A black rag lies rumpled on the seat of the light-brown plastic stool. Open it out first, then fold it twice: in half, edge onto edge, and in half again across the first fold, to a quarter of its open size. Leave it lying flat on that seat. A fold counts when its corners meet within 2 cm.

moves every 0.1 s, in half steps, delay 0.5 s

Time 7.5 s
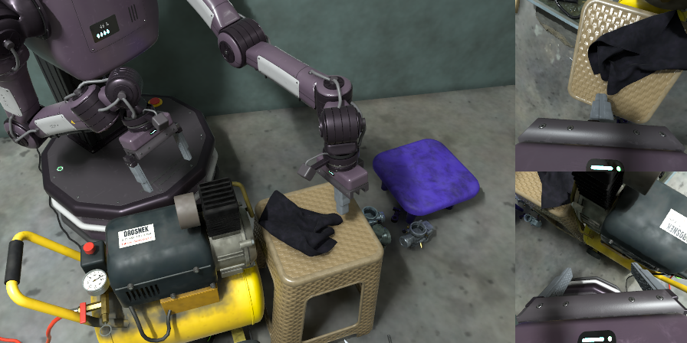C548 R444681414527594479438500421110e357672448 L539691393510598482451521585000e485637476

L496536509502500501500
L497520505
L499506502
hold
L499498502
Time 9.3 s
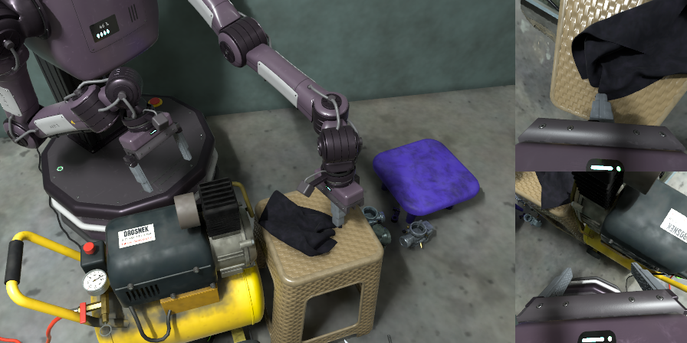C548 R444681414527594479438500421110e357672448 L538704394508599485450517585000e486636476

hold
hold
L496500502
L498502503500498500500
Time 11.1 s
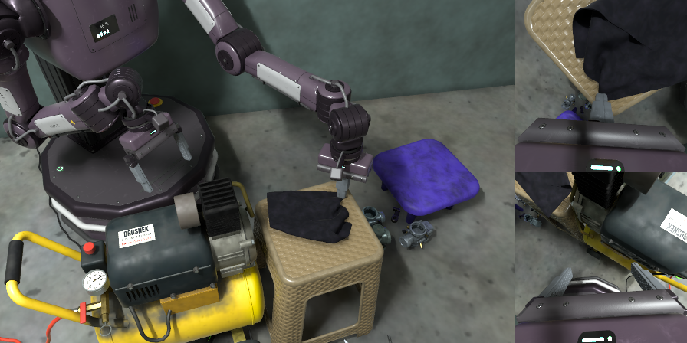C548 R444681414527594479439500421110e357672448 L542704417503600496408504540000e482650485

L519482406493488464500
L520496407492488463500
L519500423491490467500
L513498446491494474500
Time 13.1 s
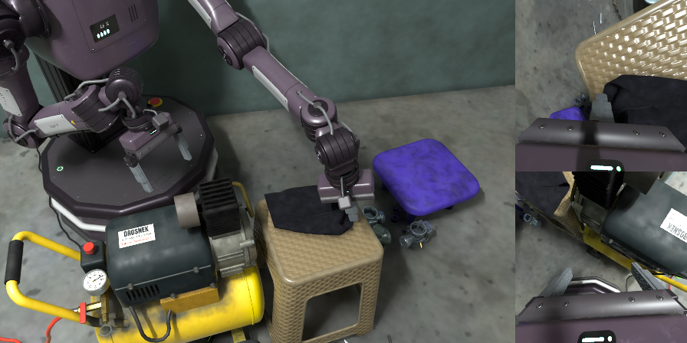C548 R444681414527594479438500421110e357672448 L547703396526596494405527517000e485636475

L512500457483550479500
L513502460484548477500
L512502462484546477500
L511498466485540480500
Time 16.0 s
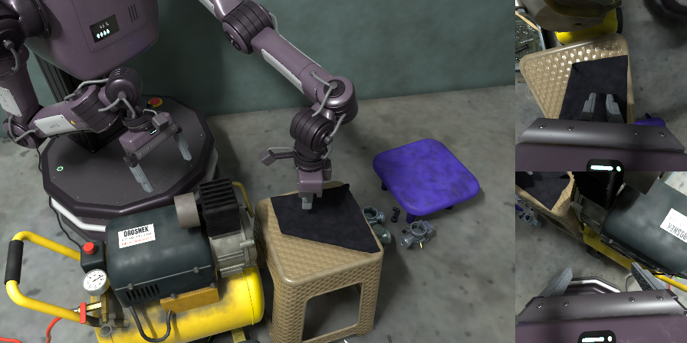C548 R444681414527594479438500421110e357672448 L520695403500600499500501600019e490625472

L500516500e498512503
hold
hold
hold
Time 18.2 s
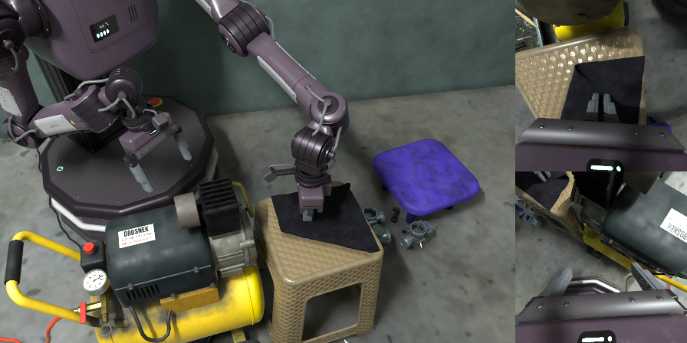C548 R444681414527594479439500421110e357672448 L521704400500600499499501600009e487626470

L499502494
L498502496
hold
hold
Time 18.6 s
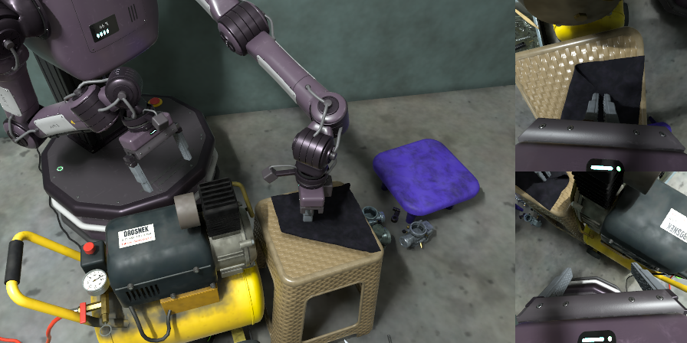C548 R444681414527594479438500421110e357672448 L521704399499600500499500600005e487625470

hold
L497480493e498502499
L497460483e497500498
L497466486
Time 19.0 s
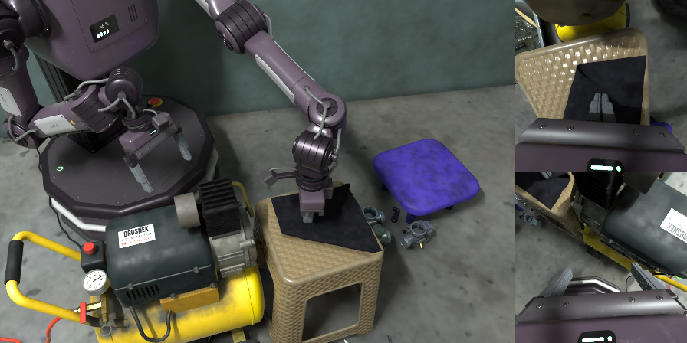C548 R444681414527594479438500421110e357672448 L521704398499600500499500600002e486623468

hold
hold
hold
hold
hold
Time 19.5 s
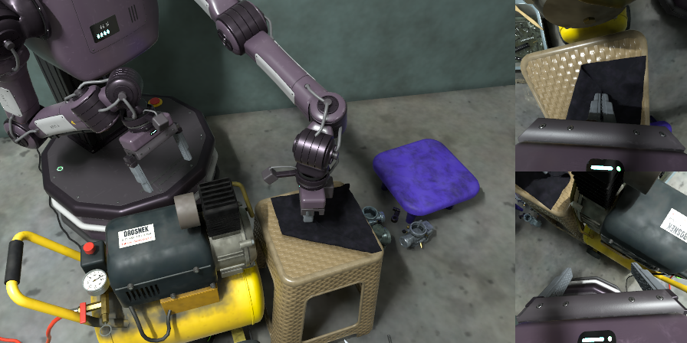C548 R444681414527594479438500421110e357672448 L521700396499600500499500600002e486623468

L499496504
hold
hold
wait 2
L489478485499520497500e493498493
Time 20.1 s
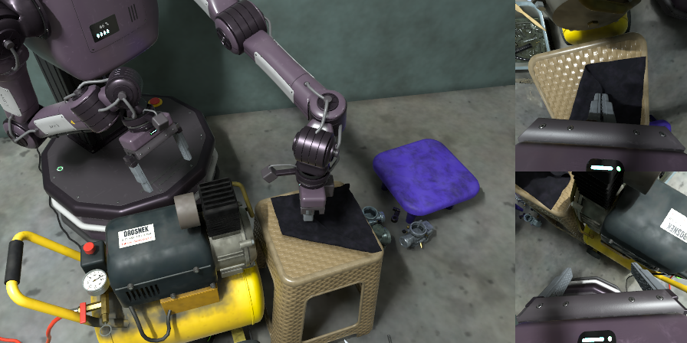C548 R444681414527594479438500421110e357672448 L521699395499600500499500600002e486622468

L476460464498540496500e484492484
L474464446488544492500e482502487
L477482435480540486500
L479506432475536483500
L479522435474534482500
L481532446475530483500
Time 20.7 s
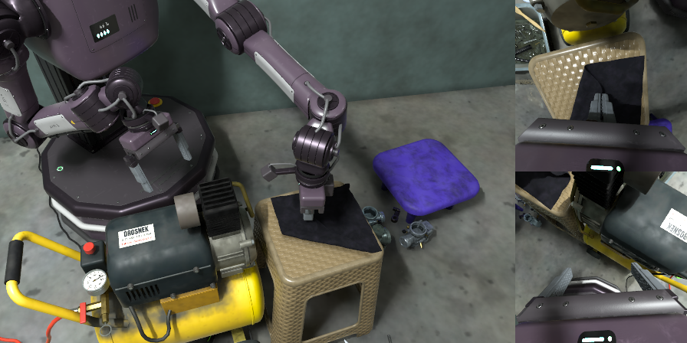C548 R444681414526594479439500421110e357672448 L520697394500600500505500600002e485623467

L485536455477524484500
L490532469480516486500
L495524479482510490514
L495512489489506495500
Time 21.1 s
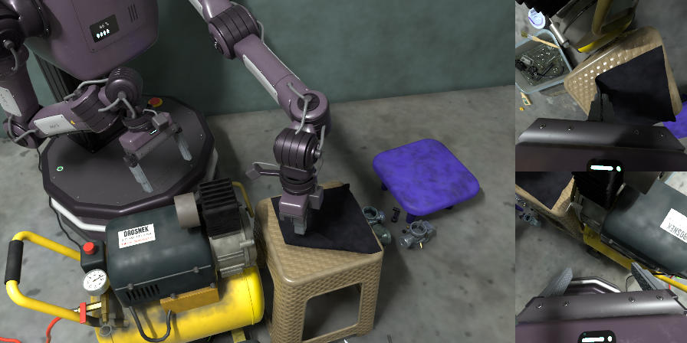C548 R444681414527594479438500421110e357672448 L515693381508599487536510593002e482625466

L499504497497502498526
L498498499
L497496498500500500513
L493496495
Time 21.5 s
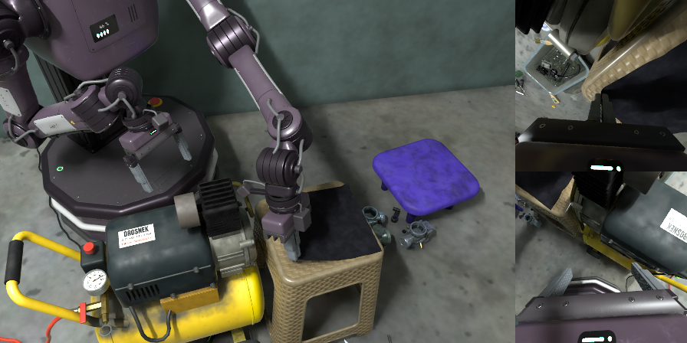C548 R444681414527594479438500421110e357672448 L512701370516593468555519581002e480634470

L493496493
L493498493
L493494493
L495482497
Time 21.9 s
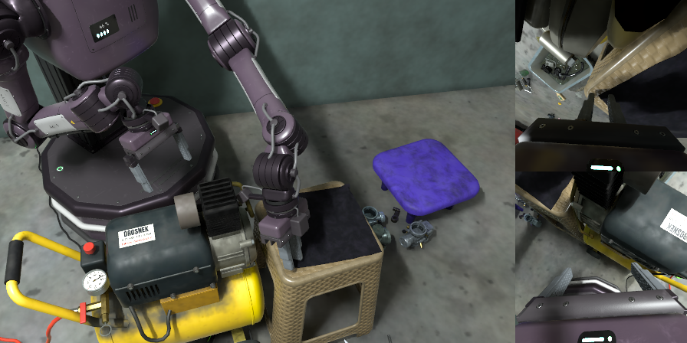C548 R444681414527594479438500421110e357672448 L511702368517592465557520580030e480635470

L500470500
L501468503
L499472502
L499482502
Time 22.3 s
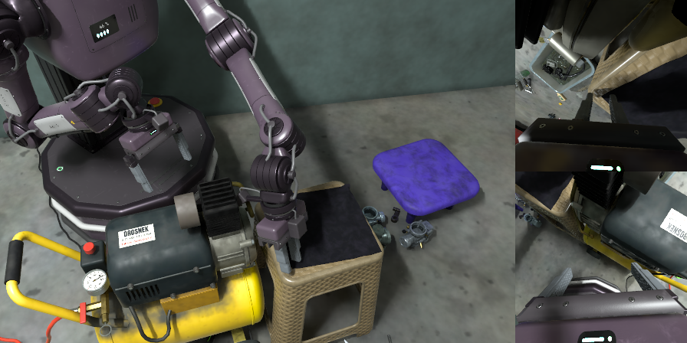C548 R444681414527594479438500421110e357672448 L510702367516592465557520580030e479633468

hold
L499498502
hold
hold
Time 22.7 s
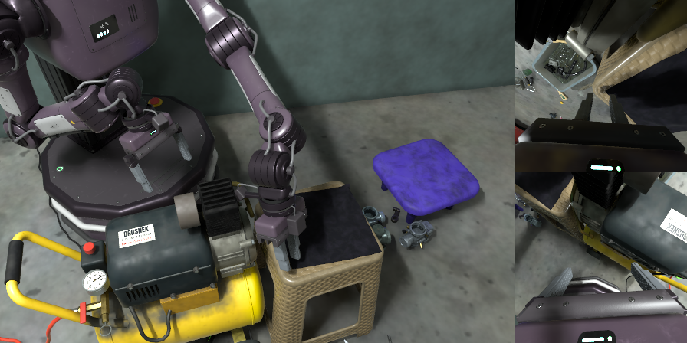C548 R444681414527594479439500421110e357672448 L510697366517592465557520580030e480632468

hold
L517492517498484506503
L538486533496464512495
L549490541496442519500
L549496541496426524492
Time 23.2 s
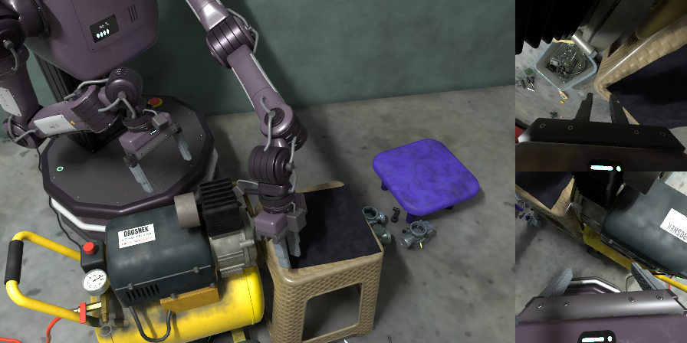C548 R444681414527594479438500421110e357672448 L510695366516592465557520580030e480632468

L548500543497420525500e498516511
L550502544499418526497e495512507
L549502541496418527500e501506503
L549504541495418525500
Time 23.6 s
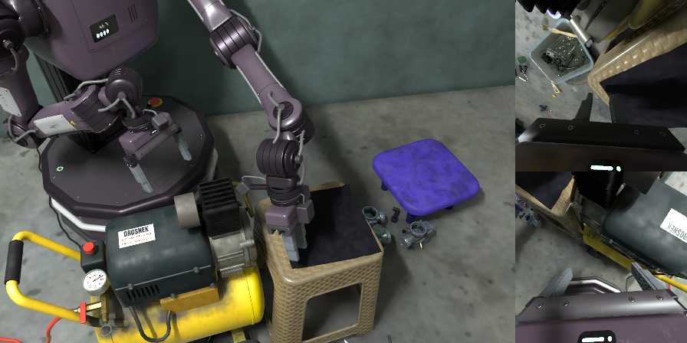C548 R444681414527594479439500421110e357672448 L516693371517593467533526591029e482635471

L550502544491420528500
L548500543482422529500
L550500544481422528500
L551500542481422528500
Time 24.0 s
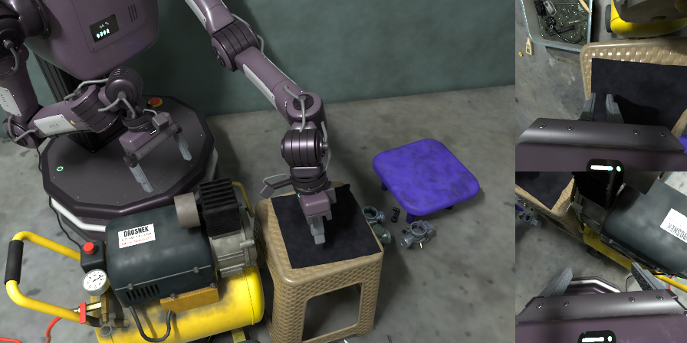C548 R444681414527594479439500421110e357672448 L527694380516596475468528591019e482638473

L551500542478422528500
L551504542479424527500
L546504539483430525500
L538502533485440521500
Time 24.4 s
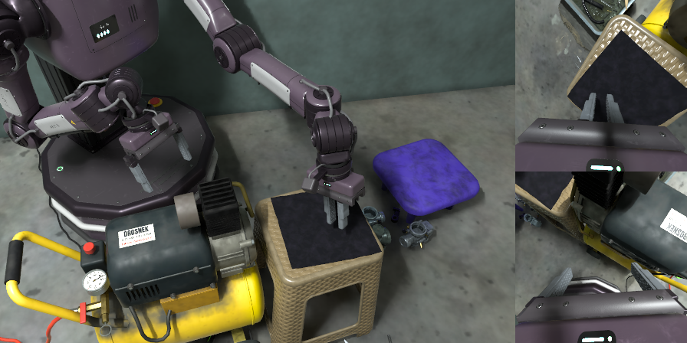C548 R444681414527594479439500421110e357672448 L538695390510596473417523551019e482643477

L521500519491466513500
L505500506
L500498500500498500500
hold
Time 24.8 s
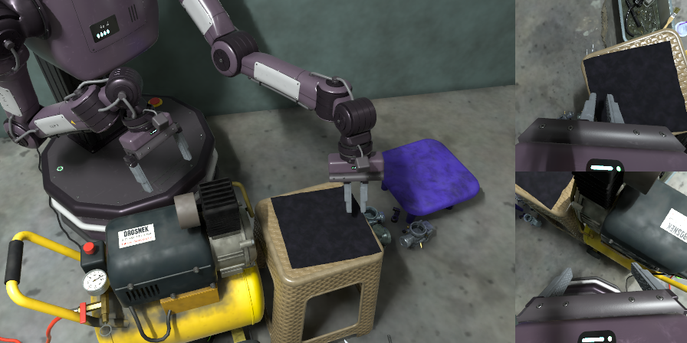C548 R444681414527594479438500421110e357672448 L550696399508593463400506494019e480648481

L500502500
L498516496499502497500
L496532495
L496536499
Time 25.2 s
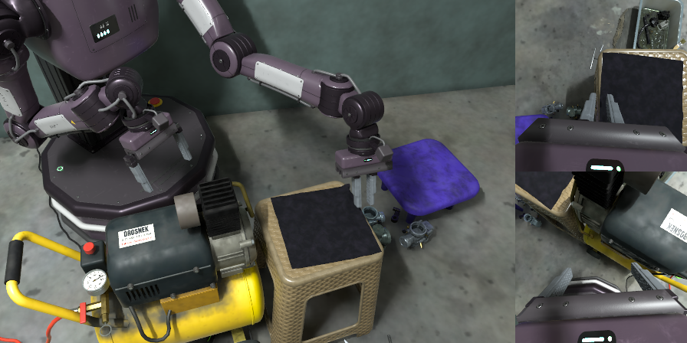C548 R444681414527594479438500421110e357672448 L552696401508591460402500478019e479649481

L498526499
L498514499
hold
L499502502500500500494
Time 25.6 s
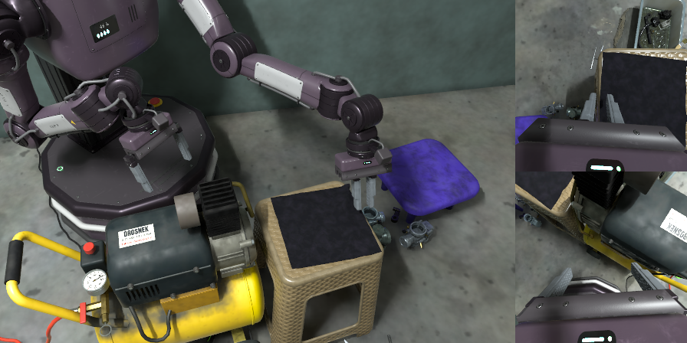C548 R444681414527594479438500421110e357672448 L552700401509591460402501479019e479649482

L497502501
hold
L497502501500500500504
hold
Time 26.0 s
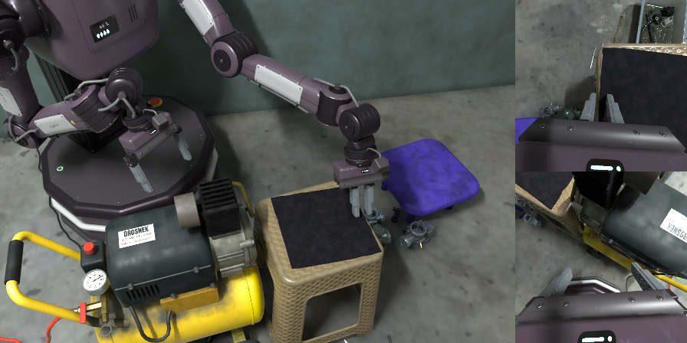C548 R444681414527594479438500421110e357672448 L552703400509591460402501479019e480649482

hold
hold
L499502502500500500497
L499502502500500500496
L497502501500500500509
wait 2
L496502502500500500497
L494502501502500501496
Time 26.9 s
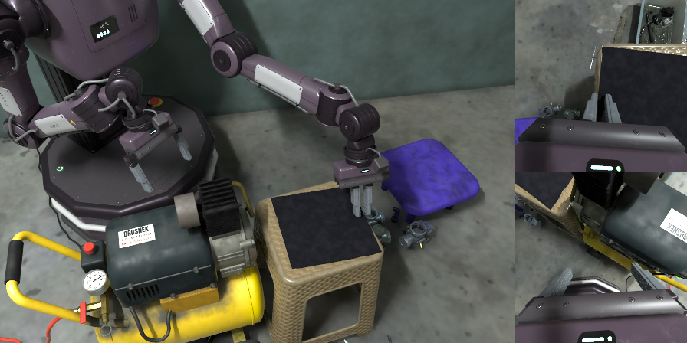C548 R444681414527594479438500421110e357672448 L552703400509591460402501479013e480649482

L493502500502500501488
L490502500
L488502499
L488502499
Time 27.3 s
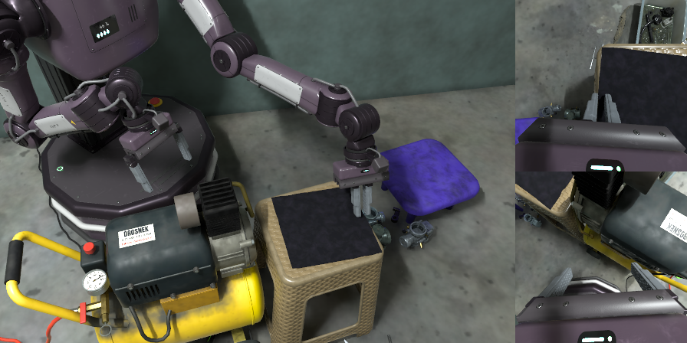C548 R444681414527594479438500421110e357672448 L552703400509591460402501479012e480649482

hold
L494502501
L490492500
L482474497
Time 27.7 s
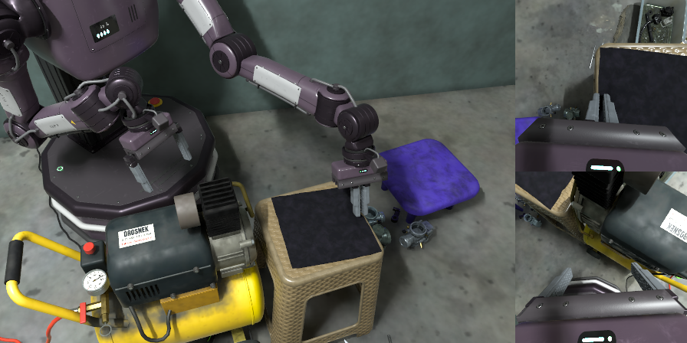C548 R444681414527594479438500421110e357672448 L551703400509591460402501479006e479649482

L483466496
L489480498
hold
hold
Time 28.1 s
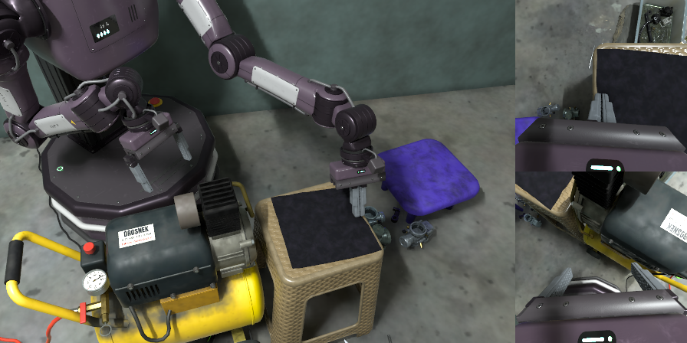C548 R444681414527594479438500421110e357672448 L549703400509591460402500479001e478651482

hold
hold
hold
L500498500
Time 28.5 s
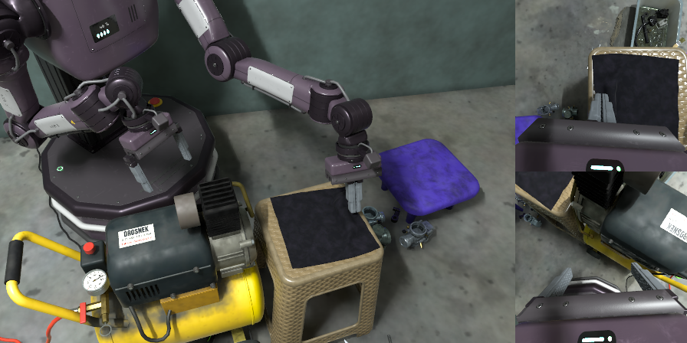C548 R444681414527594479438500421110e357672448 L547699399509591460402501479001e476652482

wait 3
L508500503503500478500
L514500505509500455500
L511502505511500449500
L511502502511500449500
L511504502511500449500e523510548
L512502504509500448500e529500539
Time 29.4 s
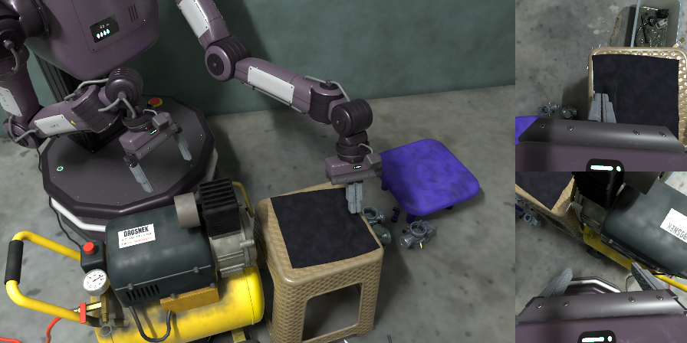C548 R444681414527594479438500421110e357672448 L548699399511591461402503479001e476651482

L512504504509502448500
L509504504510502451500
L493498500509500462500
L476488496505500475500
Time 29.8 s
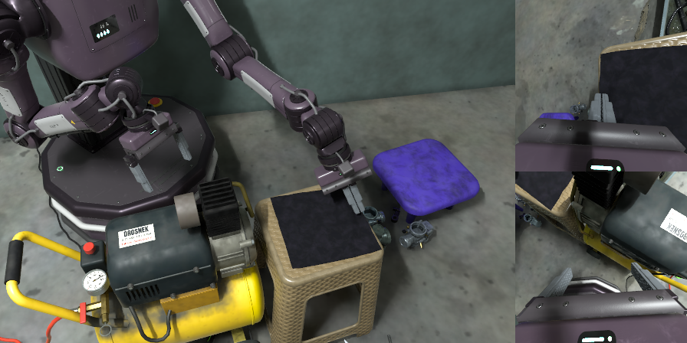C548 R444681414527594479438500421110e357672448 L551700400545584468411541481001e477658493

L468486493
L470490494
L481494496
hold
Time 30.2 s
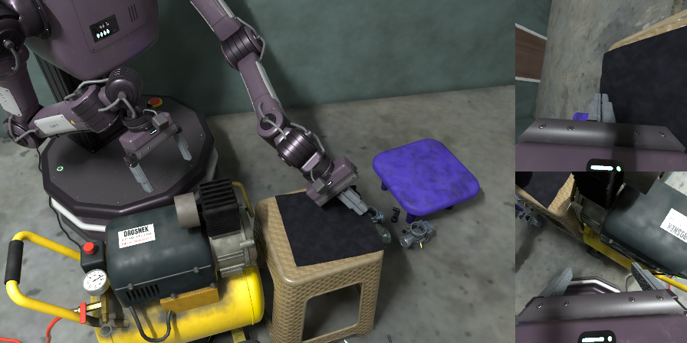C548 R444681414527594479438500421110e357672448 L552700401574562474433573486001e485655500

hold
hold
hold
hold
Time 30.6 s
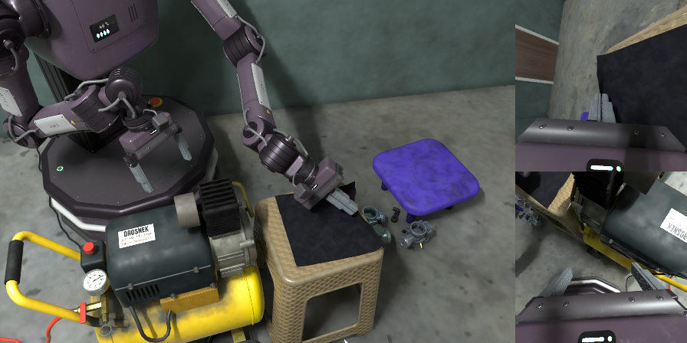C548 R444681414527594479439500421110e357672448 L546698399577559474437577487001e486655499

Le513490502
Le528478505
Le533474506
Le529474503
L499498502500500500500e526474501
L497498501e522476500
L478494497499500509500e508494503
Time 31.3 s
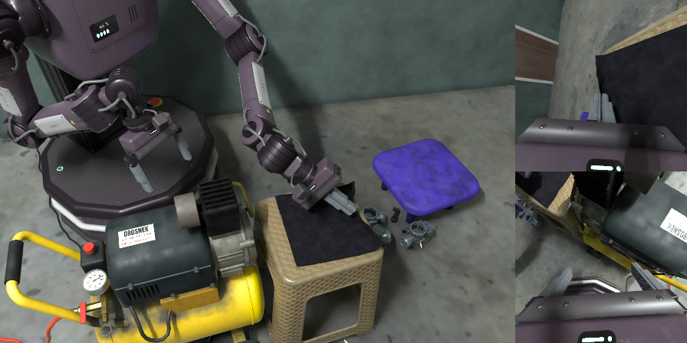C548 R444681414527594479438500421110e357672448 L546698399577559474437577487001e489652500

L459488493495500521500
L448488491492500536500
L446490490491500548500
L445492491489500555500
